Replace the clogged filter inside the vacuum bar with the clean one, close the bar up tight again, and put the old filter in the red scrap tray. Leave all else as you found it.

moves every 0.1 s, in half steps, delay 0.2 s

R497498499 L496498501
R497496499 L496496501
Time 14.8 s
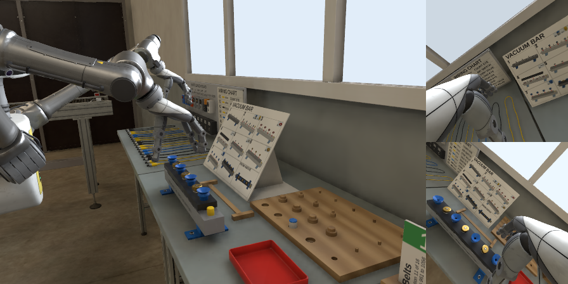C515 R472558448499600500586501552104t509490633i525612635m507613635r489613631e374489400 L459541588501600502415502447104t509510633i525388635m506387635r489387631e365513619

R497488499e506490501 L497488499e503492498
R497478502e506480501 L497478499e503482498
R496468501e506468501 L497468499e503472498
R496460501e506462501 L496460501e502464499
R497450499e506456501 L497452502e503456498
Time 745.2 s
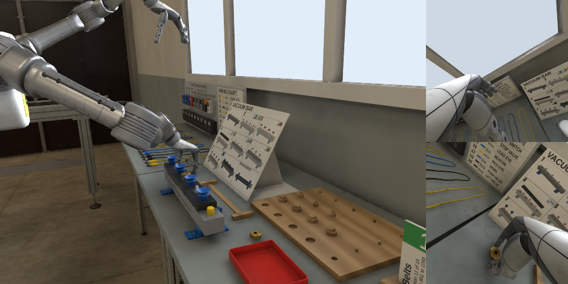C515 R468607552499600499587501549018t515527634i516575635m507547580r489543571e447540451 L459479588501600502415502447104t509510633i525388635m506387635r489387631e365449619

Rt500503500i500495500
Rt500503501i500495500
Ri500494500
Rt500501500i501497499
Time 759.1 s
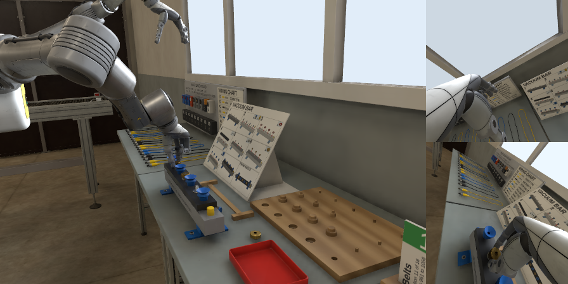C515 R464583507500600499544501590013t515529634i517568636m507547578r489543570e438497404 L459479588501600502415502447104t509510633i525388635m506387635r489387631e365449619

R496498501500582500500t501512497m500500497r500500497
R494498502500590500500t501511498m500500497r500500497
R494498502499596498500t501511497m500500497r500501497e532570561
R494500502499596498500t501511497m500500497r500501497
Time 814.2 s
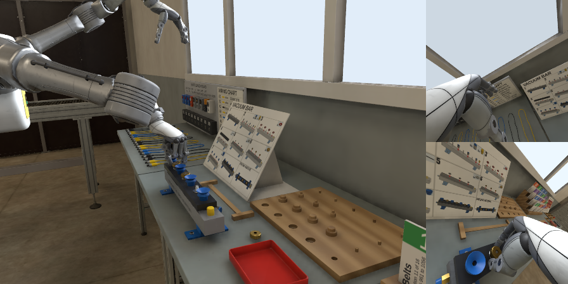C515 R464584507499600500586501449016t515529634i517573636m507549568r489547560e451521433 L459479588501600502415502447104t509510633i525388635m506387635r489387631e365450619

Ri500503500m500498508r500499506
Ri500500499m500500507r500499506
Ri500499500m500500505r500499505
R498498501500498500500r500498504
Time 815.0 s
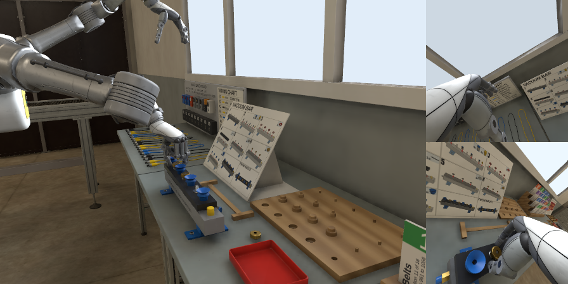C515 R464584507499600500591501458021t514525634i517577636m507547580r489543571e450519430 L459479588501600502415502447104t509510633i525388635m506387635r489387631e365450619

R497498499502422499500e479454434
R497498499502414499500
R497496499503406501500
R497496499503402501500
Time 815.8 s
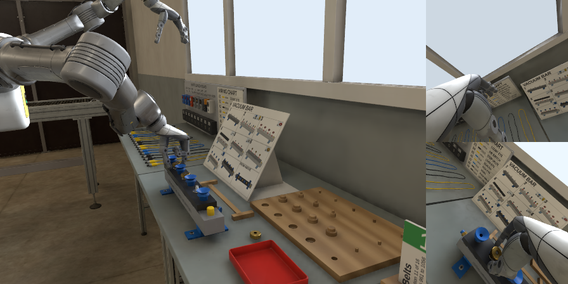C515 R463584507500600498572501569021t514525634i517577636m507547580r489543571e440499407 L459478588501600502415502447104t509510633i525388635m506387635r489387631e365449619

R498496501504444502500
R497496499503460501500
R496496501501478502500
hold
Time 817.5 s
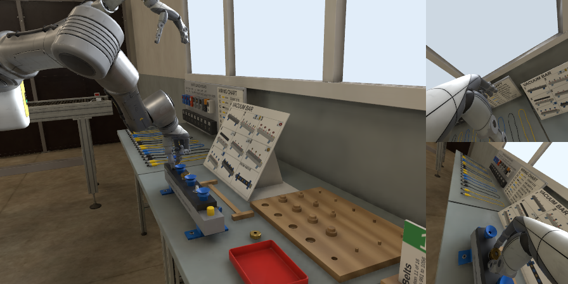C515 R463584507500600499539501592014t515528634i517568636m507547580r489543571e440492406 L459479588501600502415502447104t509510633i525388635m506387635r489387631e365449619

R496498501499564498500t501512497m500500496r500500497e503540505
R496498501499578498500t501510497m500500497r500500497
R496498501499588498500t500510497m500500497r500500497
R496498501500594500500t500510498m500500497r500501497e530558550
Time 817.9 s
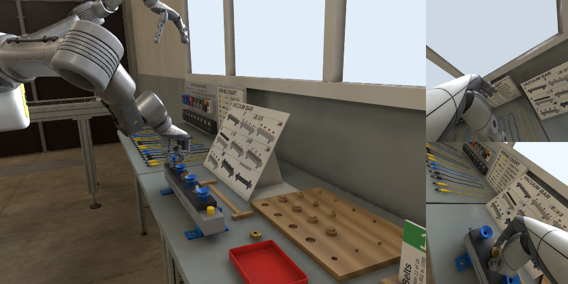C515 R463584507499600499574501568012t515530634i517569636m507547575r489543567e440500406 L459479588501600502415502447104t509510633i525388635m506387635r489387631e365450619

R496498501499596498500t500510498m500500497r500501497
R494498502497594499500t500510498m500500497r500501497
R494498502497590499500t500510498m500500497r500501497e535556585
R494498502497582499500t500509498m500501497
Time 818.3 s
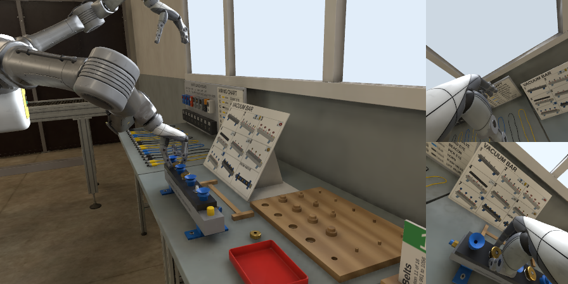C515 R464584507499600501600501508011t515531634i517569636m507547571r489544563e446512417 L459479588501600502415502447104t509510633i525388635m506387635r489387631e365450619

R494496502497572499500t500509498r500501499
R496498501496556501500t500509498r500502499
R496498501496540501500t500509498
R496496501497522499500t500509498
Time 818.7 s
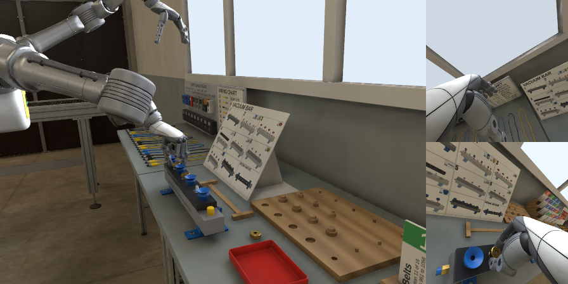C515 R464584507499600501591501458012t515531634i517570636m507548568r489546561e450520429 L460479588501600502415502447104t509510633i525388635m506387635r489387631e365450619

Rt500509497
Rt500509497
Rt500509498
Rt500507499i501491498
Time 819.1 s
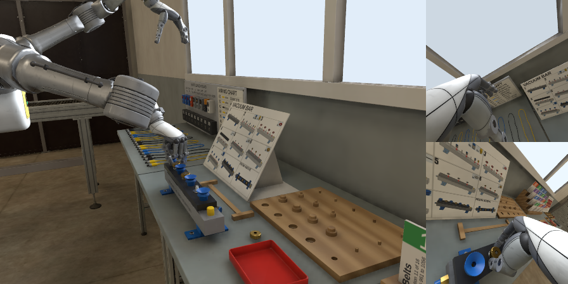C515 R464584507500600500586500449012t515530634i517569636m507548568r489547560e450522432 L459479588501600502415502447104t509510633i525388635m506387635r489387631e365450619

Rt500502500i500497500
Rt500499500i500501500
hold
Rt500499500
Rt500499500i500500499
Rt499496500i500503500
Rt499495500i500506500m500499504r500498504
Rm500499507r500499505
Ri500502500m499498508r500499506
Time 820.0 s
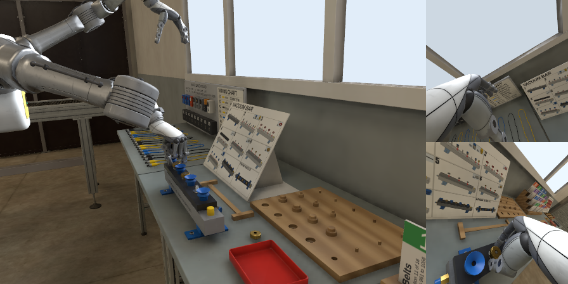C515 R464584507499600500586500449017t515527634i517573636m507548568r489547560e450522432 L459479588501600502415502447104t509510633i525388635m506387635r489387631e365450619

R498498501500496500500m499500507r500499506
R498498501500484500500r500499505
R498498501500470500500i499500500m500500502r500498504e498478480
R496498501500452500500m500500502
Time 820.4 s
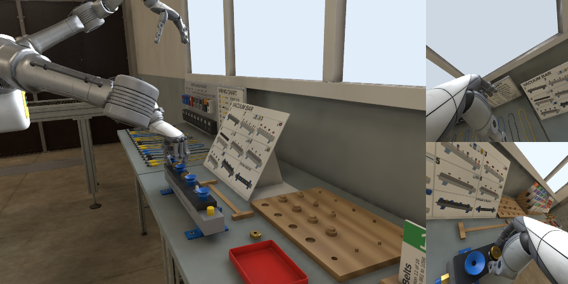C515 R464584507499600500587501451021t514524634i517577636m507546578r489545568e450521431 L459479588501600502415502447104t509510633i525388635m506387635r489387631e365450619

R497498499500436500500
R496498498500422500500m500501501
R496496498502412499500e473444426
R496498498503406501500
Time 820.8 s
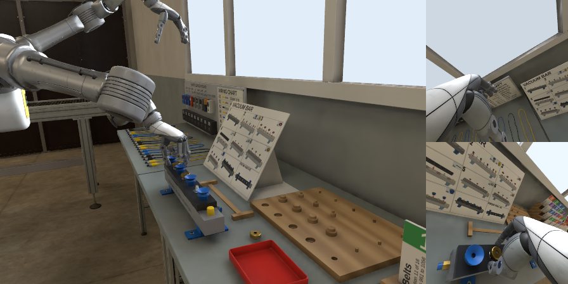C515 R464584507499600499599501486021t514524634i516577636m507546580r489543571e448514422 L459479588501600502415502447104t509510633i525388635m506387635r489387631e365450619

R496498498503404501500
R496498498501404502500
R497496499503408501500
R497496499503418501500e487444477
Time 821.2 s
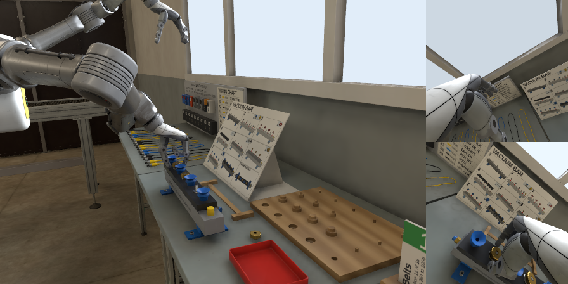C515 R463584507500600498587501550022t514524634i516577636m507547580r489543571e441503408 L459479588501600502415502447104t509510633i525388635m506387635r489387631e365450619

R499498498503428501500
R498498501503444501500
R497498502502460503500
R497496499501478502500
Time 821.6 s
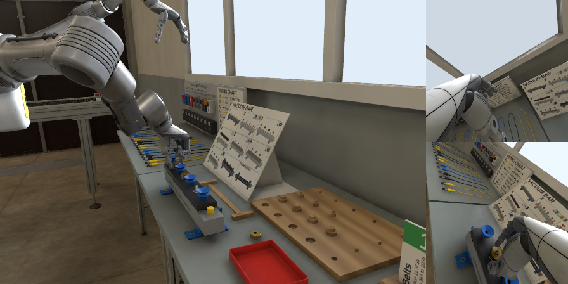C515 R463584506501600498547501588022t514524634i516577636m507547580r489543571e440493406 L459479588501600502415502447104t509510633i525388635m506387635r489387631e365449619

R497496499
R497498499
hold
Rt500502500i500496500
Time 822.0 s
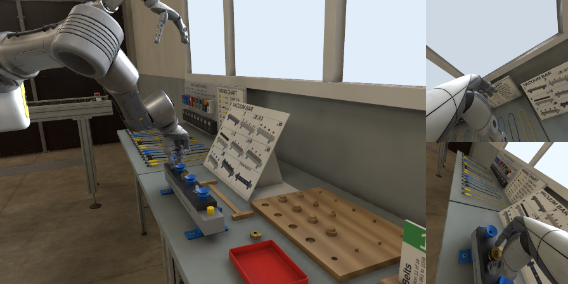C515 R463584507500600499535501594022t514524634i516577636m507547580r489543571e440491406 L459479588501600502415502447104t509510633i525388635m506387635r489387631e365449619

Rt501505500i500494500
Ri500493500
Rt500504500i500493499
Rt500499500i501493500
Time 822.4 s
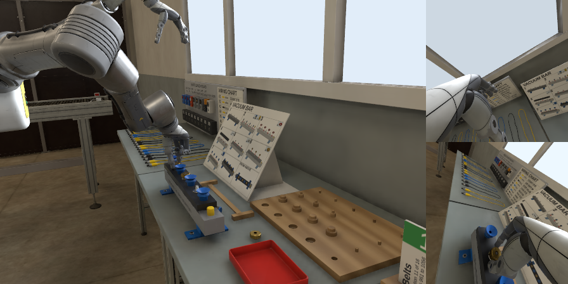C515 R463584507500600499535501594016t515528634i516572636m507547580r489543571e440491406 L459479588501600502415502447104t509510633i525388635m506387635r489387631e365449619

Ri501494500
Rt500504499i500496499
Rt501509498i501492497m500500497r500501498
R497500499500504500500t501511498i501490497r500500497
R497498499500516500500t501510498m500500496r500500497
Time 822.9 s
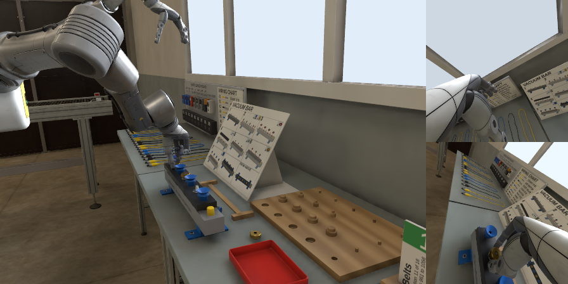C515 R463584507500600499535501594014t515528634i516569636m507547580r489543571e440491406 L459479588501600502415502447104t509510633i525388635m506387635r489387631e365449619

R496498501500530500500t501511498i502489497m500500497r500500497
R497498499500548500500t501510498m500500497r500500497
R497498499500564500500t501511497i502488496m500500497r500500497
R496498501499578498500t500511497i501488496m500500497r500501497
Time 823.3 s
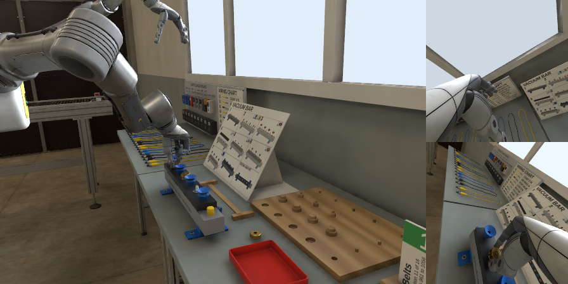C515 R463584507500600499548501587012t515529634i517568636m507548575r489544567e439495405 L459479588501600502415502447104t509510633i525388635m506387635r489387631e365449619

R496498501499588498500t501510497m500500497r500501497e522556536
R497498502499594498500t500510498m500500497r500501497
R497498502499596498500t500509498m500500497r500501497
R496498501497596499500t500510498m500500497e537560579
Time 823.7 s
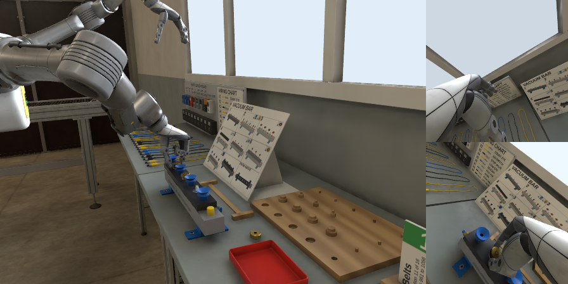C515 R464584507499600500588501548012t515530634i517569636m507548572r489544563e442506410 L459479588501600502415502447104t509510633i525388635m506387635r489387631e365450619

R496498501497592499500t500510498m500501498r500501499
R494498502497582499500t500510498r500501499
R494498502497572499500t500510498m500501499
R496498501497556499500t500510498e515530557
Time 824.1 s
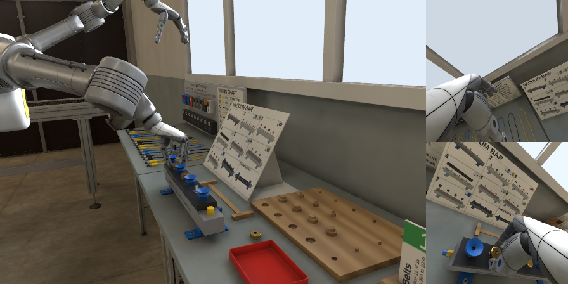C515 R464584507499600501599501484012t515530634i517569635m507548568r489546561e448517424 L460479588501600502415502447104t509510633i525388635m506387635r489387631e365449619

R496498501496540501500t500509498
R496498501496520501500t500509498
Rt500510498
Rt500510498
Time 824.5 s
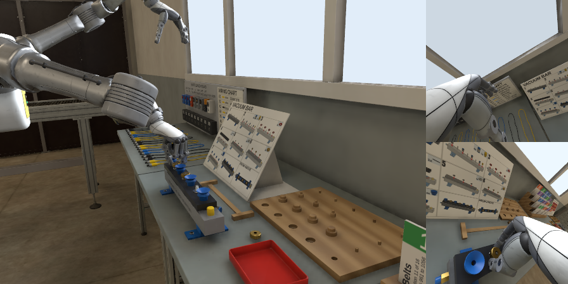C515 R464584507499600500587501450013t515530634i517569636m507549568r489546560e450522432 L459479588501600502415502447104t509510633i525388635m506387635r489387631e365449619

R496498501500500500500t500510498
Rt500507498i501491498
Rt500502499i500497499
Rt500499500i500501500
R496498501
Rt500499500
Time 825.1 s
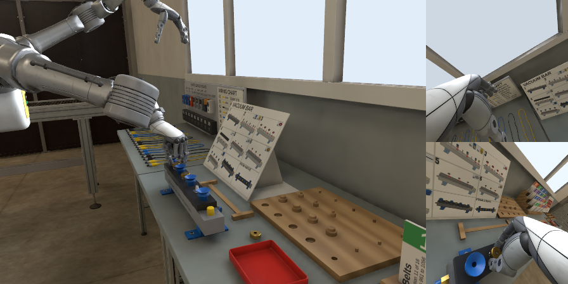C515 R464584507499600500586501449015t515529634i517571636m507549568r489546560e450522432 L459479588501600502415502447104t509510633i525388635m506387635r489387631e365449619

Rt500499500i500501500
Rt499497500i500503500
Rt499495500i500506499m500499504r500499504
Rt500496500m500499506r500499506
Ri500503500m500500506r500499506
R497498499500498500500m500500507r500499506
R497498499500484500500i500499500m500500506r500499505
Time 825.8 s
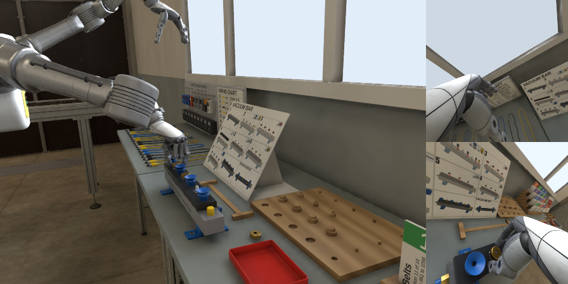C515 R464584507499600500586501449022t514525634i517577635m507548572r489545565e450522432 L459479588501600502415502447104t509510633i525388635m506387635r489387631e365449619

R497498499500468500500m500499505r500499504
R497498499500450500500
R497498499500436500500
R497498499502422499500e480452436
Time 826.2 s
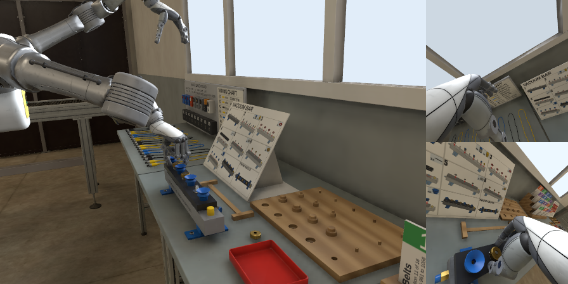C515 R464584507499600500593501463021t514524634i517577635m507547579r489544571e449519428 L459479588501600502415502447104t509510633i525388635m506387635r489387631e365449619

R496498501502412499500
R494498499502406499500
R496498498501404502500
R497498499503404501500e469438444
